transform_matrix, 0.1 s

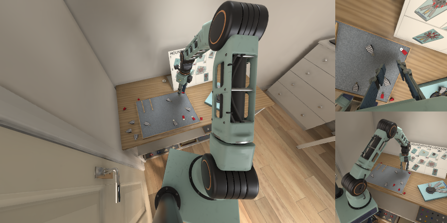R 552 168 93, 1 0 -100, 90 -43 1, 40. Base. Camera -14 150 731, 50 11 -86, 22 -98 0
matrix: 0.426 0.905 0.008 0.552 0.905 -0.426 -0.002 0.168 0.002 0.008 -1.000 0.093; gripper: 0.040
base: 0.000 0.000 0.000

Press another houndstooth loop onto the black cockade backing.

matrix: 0.355 0.935 0.000 0.531 0.935 -0.355 0.001 0.225 0.001 -0.001 -1.000 0.090
